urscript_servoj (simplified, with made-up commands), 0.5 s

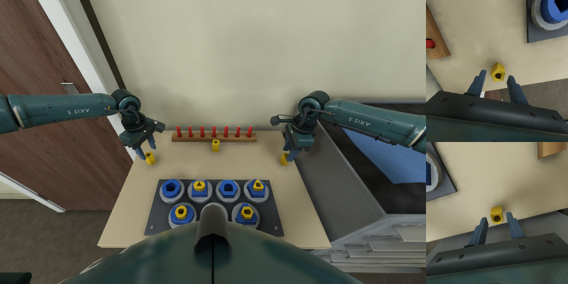R joints 78 51 -90 92 -97 81 -46, 492 -280 63, 0 0 -100, 100 -6 0, 41. L joints 93 45 -110 91 -88 72 -69, 499 243 65, 0 0 -100, -91 42 0, 47. Torso joints 386. Base. Head 0 46. Camera 110 0 515, 70 0 -72, 0 -100 0
right: servoj([1.3667, 0.8962, -1.5653, 1.5973, -1.6993, 1.4224, -0.7971])
right: rq_move(160)
left: servoj([1.6186, 0.7771, -1.9190, 1.5827, -1.5413, 1.2530, -1.2112])
left: rq_move(147)
set_torso([0.386])
set_base([0.000, 0.000, 0.0000])
set_head([-0.0006, 0.8001])

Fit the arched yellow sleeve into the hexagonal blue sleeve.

right: servoj([1.3397, 0.8868, -1.5773, 1.5883, -1.7307, 1.3886, -0.7986])
left: servoj([1.6195, 0.7770, -1.9194, 1.5847, -1.5423, 1.2534, -1.2094])
